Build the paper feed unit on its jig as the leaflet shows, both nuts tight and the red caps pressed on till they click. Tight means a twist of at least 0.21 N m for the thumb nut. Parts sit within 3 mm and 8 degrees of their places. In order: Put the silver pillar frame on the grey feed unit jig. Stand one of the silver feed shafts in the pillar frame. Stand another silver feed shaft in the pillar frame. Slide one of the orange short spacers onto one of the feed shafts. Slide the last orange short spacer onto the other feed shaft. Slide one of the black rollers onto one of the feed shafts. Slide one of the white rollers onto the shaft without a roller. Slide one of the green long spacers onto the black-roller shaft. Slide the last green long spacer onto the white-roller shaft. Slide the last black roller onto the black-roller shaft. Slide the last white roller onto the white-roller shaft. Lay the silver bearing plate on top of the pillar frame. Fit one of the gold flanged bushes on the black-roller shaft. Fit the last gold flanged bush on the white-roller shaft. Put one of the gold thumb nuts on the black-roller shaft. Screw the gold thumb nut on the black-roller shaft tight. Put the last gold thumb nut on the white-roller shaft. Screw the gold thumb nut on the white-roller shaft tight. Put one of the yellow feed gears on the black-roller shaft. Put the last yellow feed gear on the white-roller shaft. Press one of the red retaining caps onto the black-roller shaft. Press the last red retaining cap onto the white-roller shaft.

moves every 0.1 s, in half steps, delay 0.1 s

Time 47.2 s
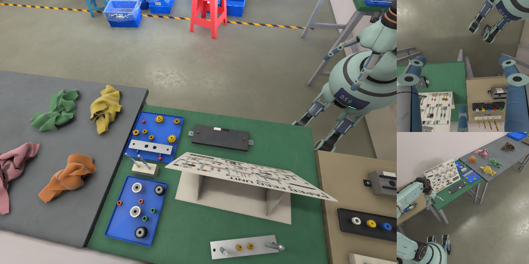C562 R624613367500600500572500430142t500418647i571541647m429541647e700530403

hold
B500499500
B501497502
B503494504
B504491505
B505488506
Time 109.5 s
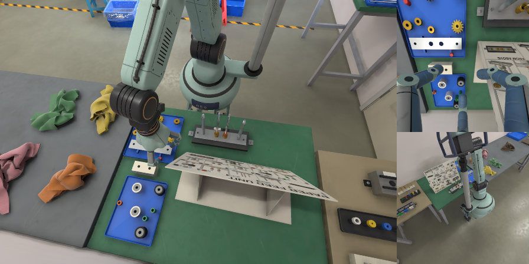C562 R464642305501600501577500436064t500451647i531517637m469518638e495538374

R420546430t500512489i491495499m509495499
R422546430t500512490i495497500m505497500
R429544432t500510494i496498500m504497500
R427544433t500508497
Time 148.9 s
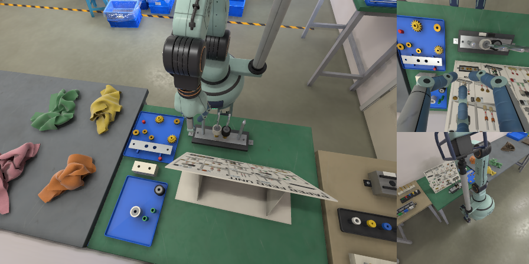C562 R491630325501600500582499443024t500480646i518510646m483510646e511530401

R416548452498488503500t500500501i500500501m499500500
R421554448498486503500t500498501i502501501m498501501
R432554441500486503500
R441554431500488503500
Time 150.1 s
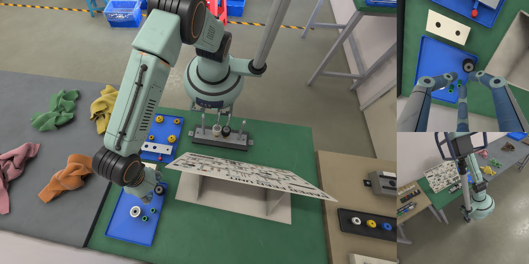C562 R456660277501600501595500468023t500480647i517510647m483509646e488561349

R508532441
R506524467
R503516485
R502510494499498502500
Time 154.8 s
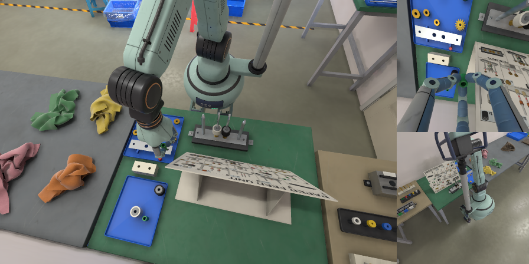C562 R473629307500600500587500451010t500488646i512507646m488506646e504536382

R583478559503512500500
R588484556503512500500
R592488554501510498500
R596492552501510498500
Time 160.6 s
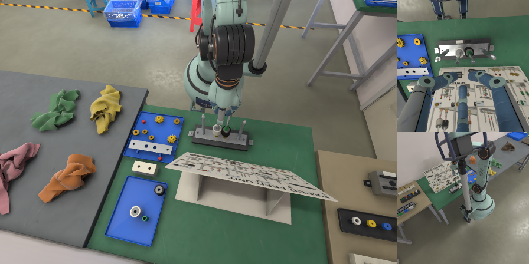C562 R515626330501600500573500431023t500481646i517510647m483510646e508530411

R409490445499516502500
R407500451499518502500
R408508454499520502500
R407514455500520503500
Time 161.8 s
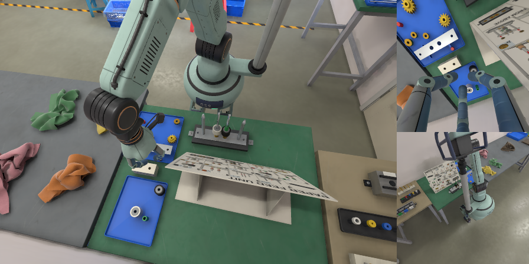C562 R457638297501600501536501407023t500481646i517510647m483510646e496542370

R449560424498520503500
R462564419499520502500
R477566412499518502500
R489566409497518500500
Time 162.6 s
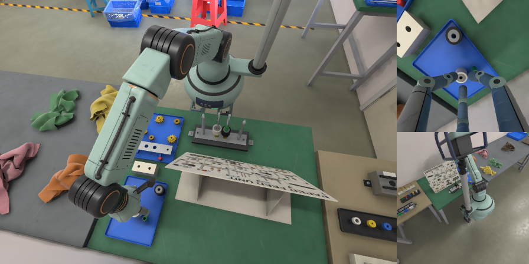C562 R447663263501600501511501401023t500481646i517510647m483510646e482575340

R513522472
R509512487497502500500
R506508495
hold
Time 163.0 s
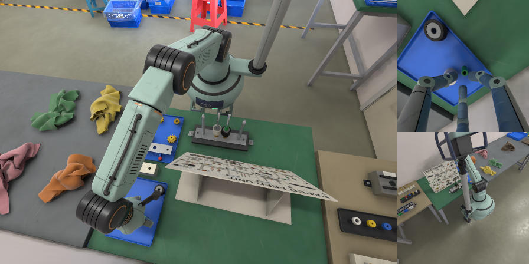C562 R449668258500600500508500400023t500481646i517510647m483510646e482583335

hold
hold
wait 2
R503522500
R504540498
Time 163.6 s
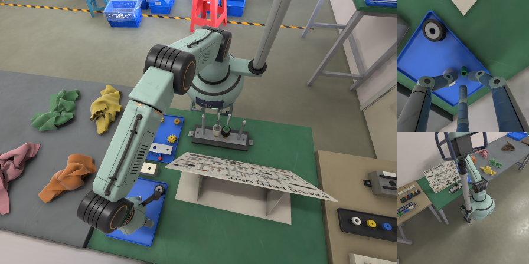C562 R450668257500600500508500400023t500481646i517510647m483510646e482583335

R503542500
R500530500
R500518500
hold
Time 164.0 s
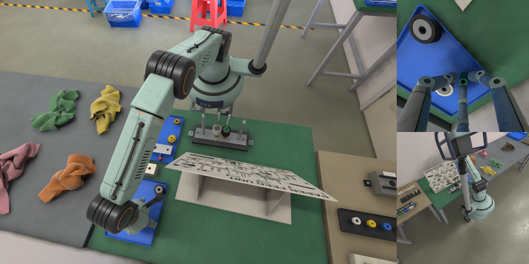C562 R450676257500600500508500400023t500481646i517510647m483510646e482586334

hold
Rt500504500i496498500m504498500
hold
Rt500504500i496498500m504498500
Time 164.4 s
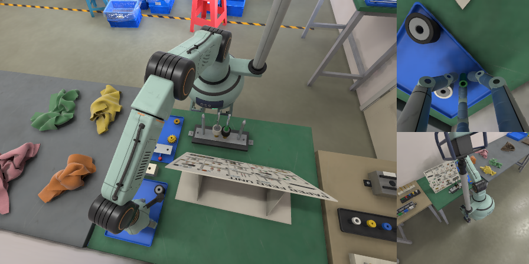C562 R450677257500600500508500400020t500482646i516509647m484509646e482587333

Rt500504500i495497500m504498500
Rt500504500m504498500
Rt500502500i499500500m504497500
Rt500502499i496498498m504498498
Rt500505497i492495495m508495495
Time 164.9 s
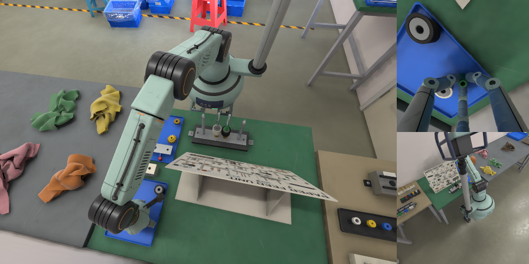C562 R450677257500600500508500400013t500486647i513507648m488507647e482587333

Ri491495495
Rm507496496
hold
Ri492496496
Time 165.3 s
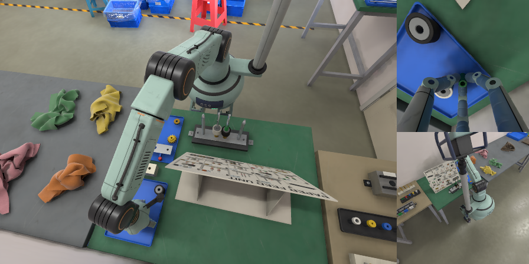C562 R450677257500600500508500400011t500486646i512507647m488506646e482587333

Rm507497496
R500496500
R500478500
R500460500
R497452508500498500500
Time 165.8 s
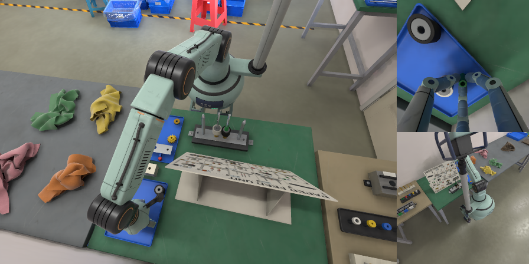C562 R450675257500600500508500400011t500486646i512507647m488507646e482586334

R493448520500496500500
R490440542501492498500
R487432562501486498500
R488432575500484500500
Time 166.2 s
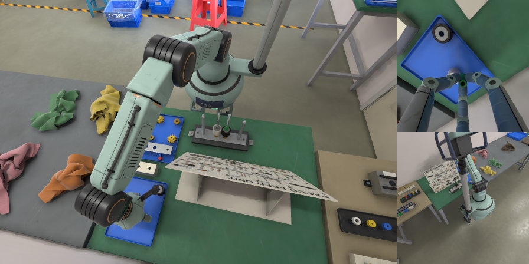C562 R449663262500600500512500401011t500486646i512507647m488507646e483577339

R494432580502482501500t500506497i490495495m508496496
R507436586503480500500t500507496i489495494m509495495
R517444589501478498500t500508496i489494494m510495495
R535450584501478498500t500507497
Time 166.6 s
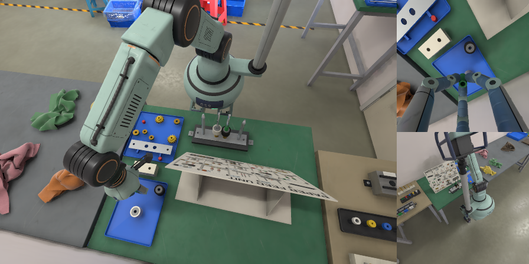C562 R448649279500600499525499403011t500487646i512507646m488507646e486558352

R550454578502478501500
R564460575502476501500
R571466576503476500500
R578470573504476498500
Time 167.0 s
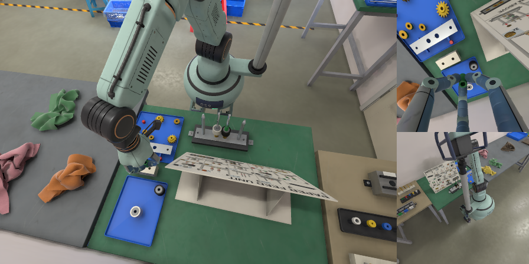C562 R458639297500600499541499409011t500487646i512506646m488506646e495543369

R580474567503476500500
R582474564501476498500
R582474564501478498500
R583474562501478498500
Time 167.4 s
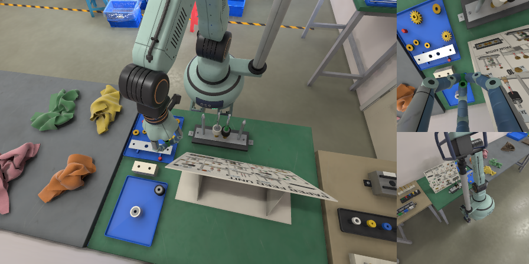C562 R475632312500600499557500418011t500487646i512506646m488506646e505534386

R585476561503478500500
R586478559503480500500
R584478555501482498500
R577480550502484497500
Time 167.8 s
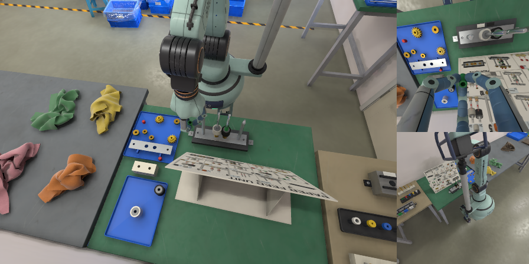C562 R493627325499600500569500428010t500487646i512506646m488506646e511530403

R569484545502488497500i488495494
R548490532501492498500
R530496519501494498500
R516500509
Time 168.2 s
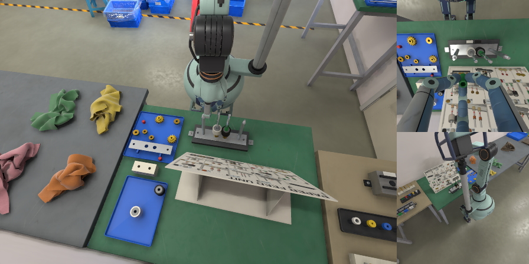C562 R507624335499600500576500435010t500487646i512507646m488506646e510530416

R509502504
hold
hold
hold
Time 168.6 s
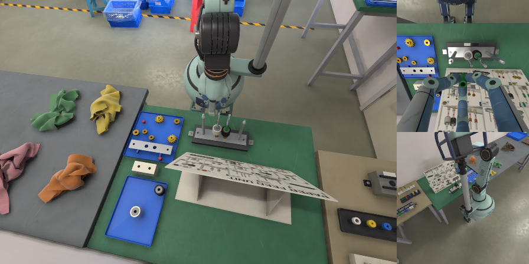C562 R510624336500600500576500436010t500487646i512507646m488506646e510530417

hold
hold
R511504505
R522506511
R525510510
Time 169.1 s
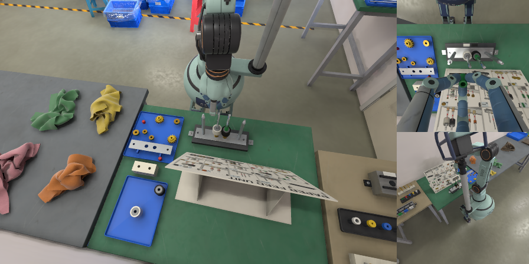C562 R511625337500600500576500435010t500487646i512507646m488506646e509530417

R519514508
R513516507
R507514505m511496494
R503514502
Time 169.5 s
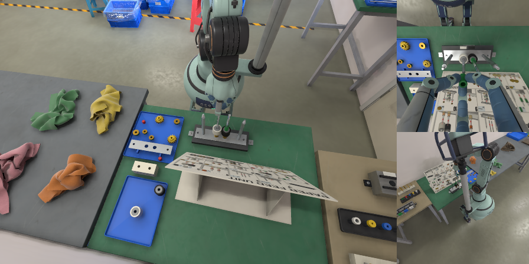C562 R515627339500600500576500435010t500487646i512507646m488506646e508530418

R502514501
R500518500
R498522499
R500532500
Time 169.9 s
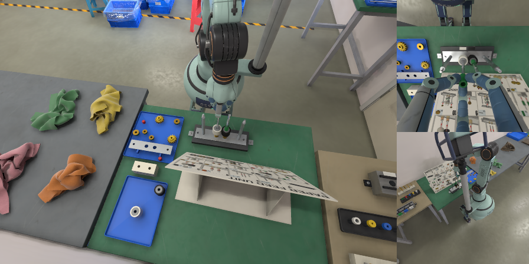C562 R515631339500600500576500435010t500487646i512507646m488507646e508530416

R502540501
R502548501
R500552500
R500552500
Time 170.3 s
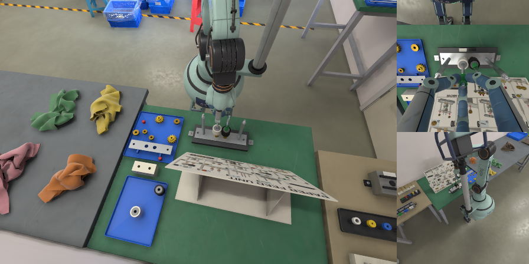C562 R515641339500600500576500436010t500487646i512507646m488507646e508530412

R502550501
R503546500
R502542497
R500534497
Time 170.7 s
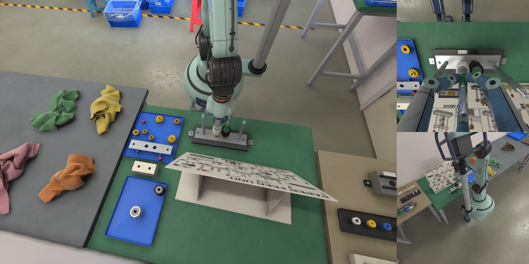C562 R516651339500600501576500435010t500487646i512507646m488507646e509530404

R497526500t500505497i491497495m508497496
R497514500t500502499i497499499m503499499
Rt500499500i501500500m499500500
R500500500t500497500i503501500m497501500
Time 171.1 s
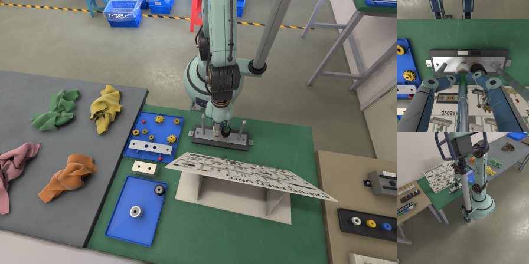C562 R515656339500600500576500435012t500487646i512507647m488507646e509531399

Rt500495500i504502500m496502500
hold
hold
Rt500498501m499501500
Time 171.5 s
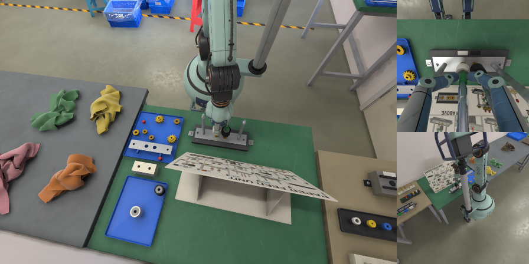C562 R515656339500600500576500435021t500482646i516509647m484509646e509531399

Ri501501500m499501500
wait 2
R500478500
R500452503
R500428503
R501412498
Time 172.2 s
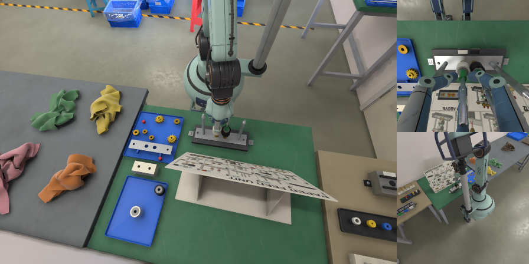C562 R515651339500600500576500435023t500481647i517510647m483510646e509530403

R501416496
R497428493t500494500i505503500m495503500
R482444480500498500500t500489500i509505500m491505500
R461462465
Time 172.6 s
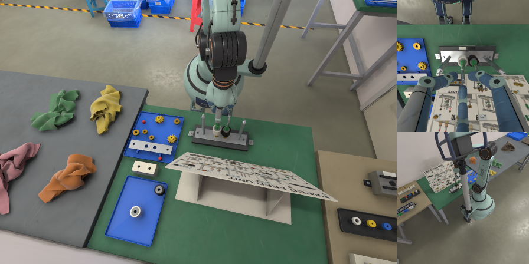C562 R515633338500600500576500435025t500480647i518510647m482510646e508530415

R438480453502496501500
R422494447502494501500
R410510450500494500500
R404522456499494502500
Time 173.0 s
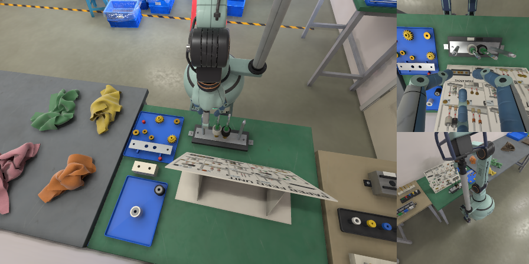C562 R503628329501600500578500438044t500470647i526515647m474515646e511530408

R406534460499494502500
R410546460499492502500
R415554461499492502500
R417560458499492502500
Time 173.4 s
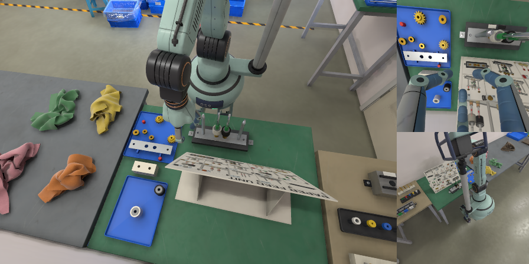C562 R483634320502600500581499442044t500470647i526515647m474515646e508532392

R423564452498492503500
R431568448499494504500
R443570442500494503500
R455572433499492502500
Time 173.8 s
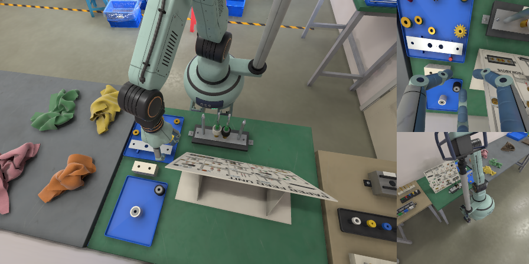C562 R466648310501600501584500446044t500470647i526515647m474515646e499539375

R470566422497492500500
R481558413497494500500
R496548413499496502500
R508538424499496502500
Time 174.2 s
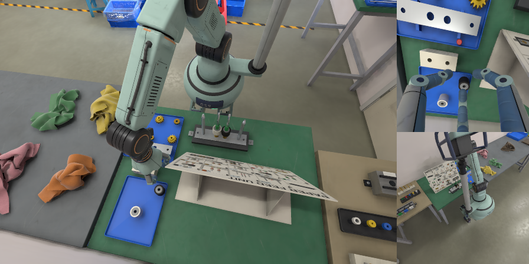C562 R459662294501600501587499451044t500470647i526515647m474515646e491551358

R513526448
R509514470
R506508485
hold
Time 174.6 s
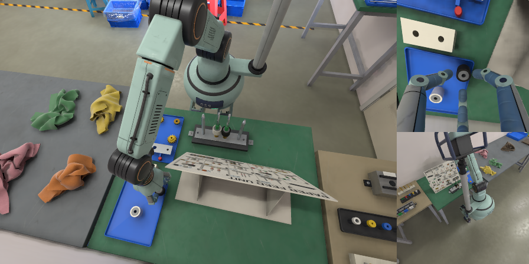C562 R460667282501600501588500452044t500470647i526515647m474515646e489560349

R501502498
hold
hold
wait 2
R499518502
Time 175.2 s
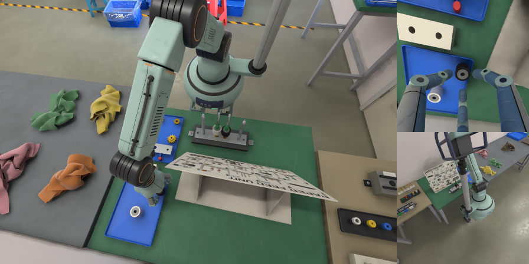C562 R460668281501600500588500453044t500470647i526515647m474515646e489560349

R499534502
R500538503
R502532501
R502518501
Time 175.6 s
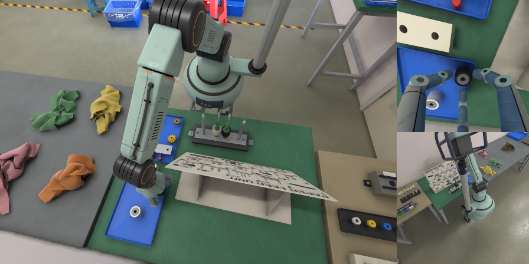C562 R460674281501600500588500452044t500470647i526515647m474515646e488562347

hold
hold
R500500500t500505500i495497500m504498500
hold
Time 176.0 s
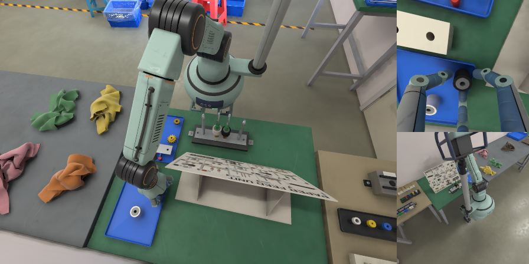C562 R460676281501600500588500453044t500470647i526515647m474515646e488563346

R498502499t500505500m504498500
Rt500505500i495497500m504498500
Rt500505500i495497500m504498500
Rt500501500i499500500m504498500
Rt500503499i496498498m502499499
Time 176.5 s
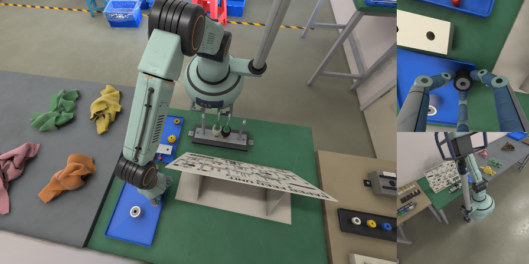C562 R460676281501600500588500452032t500476647i521512648m479512647e488563346

Rt500506497i492495496m506496497
Rt500508497i490494495m508496496
Rt500507497
hold
Ri492495497
hold
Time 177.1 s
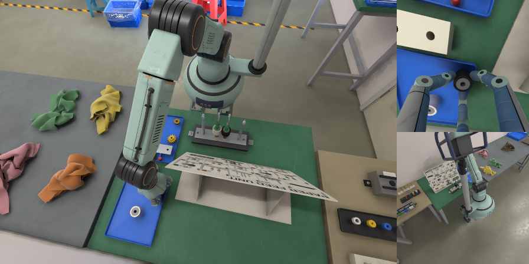C562 R460676281501600500588500453031t500477646i520512647m479512646e488564346

R500496500
R500476500
R497456500
R496448509
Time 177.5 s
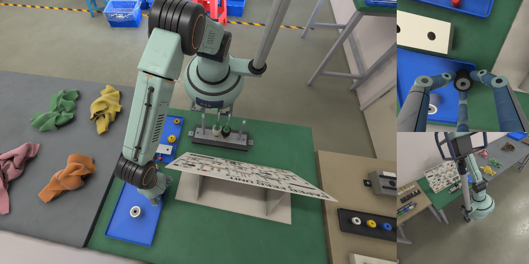C562 R460674281501600500588500453031t500477646i521512647m480512646e488563347

R494446523
R493436544500502500500
R493424564500504500500
R506422573500506500500i491494496
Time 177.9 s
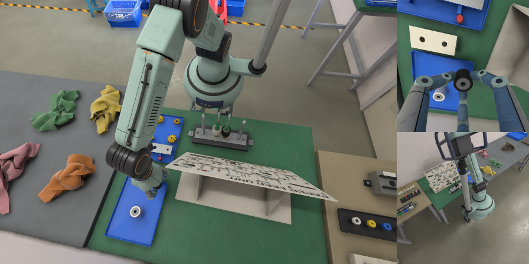C562 R459662286501600500588499452031t500477646i521512647m480512646e490555354

R525426575502508501500t500507497i489493495m509495496
R540430571502508501500t500508497i488493495m510494496
R553434567503506500500t500509497
R564438565501506498500
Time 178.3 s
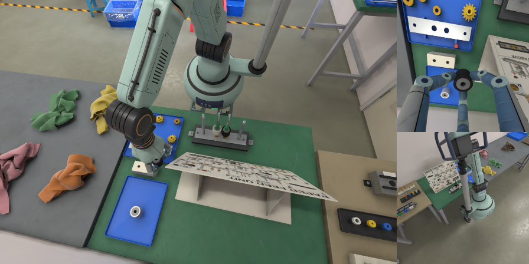C562 R463646302500600499585500447030t500477646i520512647m480512646e497541371

R572444561501508498500i488492495
R581450558503508500500
R589456554503508500500
R595460553501508498500
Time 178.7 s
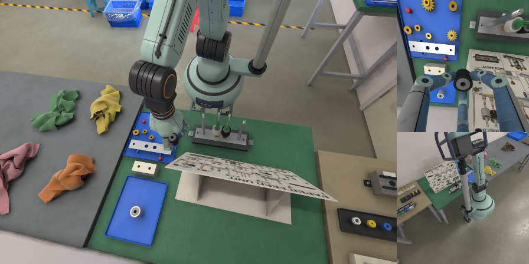C562 R479633316500600499582500443030t500477646i520512647m480512646e507533389

R598464553501508498500
R600468549501506498500
R599472547502506497500
R593482542502506497500
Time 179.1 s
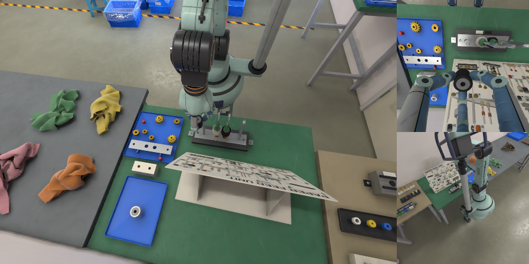C562 R499625327499600499579500438030t500477647i520512647m480511646e511530407

R579492534
R559500525501502498500
R536502516m511495495
R520504507t500507497i490493495m510496496
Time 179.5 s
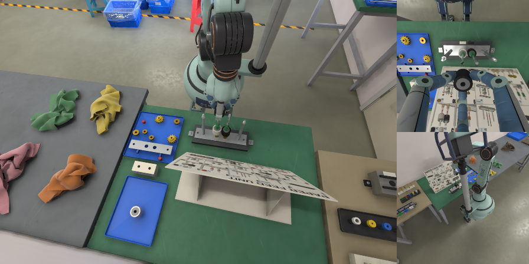C562 R516623334499600499577500436030t500477647i520511647m479511646e508530416

R510504503t500506498i491494496m508497497
Ri492495496
hold
Rm507497497
